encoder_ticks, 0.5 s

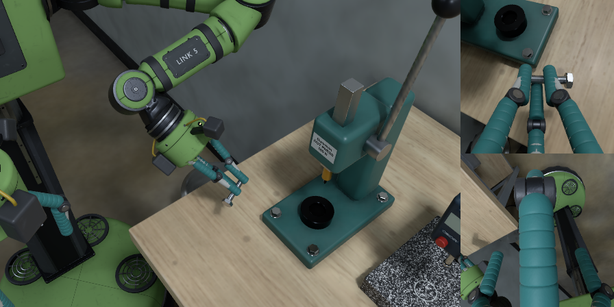R joints 108 22 -86 86 -74 102 -114, 481 -66 264, 0 0 -100, 0 -100 0, 102. L joints 79 57 -102 142 23 -105 -50, 450 269 105, 68 39 -62, 63 -74 23, 15. Torso joints 780. Camera 812 -36 720, -51 41 -75, 61 79 1
3276,2303,1070,3028,1207,3204,751,102,2947,2700,885,3664,2305,853,1482,15,780

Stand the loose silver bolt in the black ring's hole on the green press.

3275,2303,1069,3029,1207,3204,751,102,2990,2709,729,3643,2124,851,1270,0,780
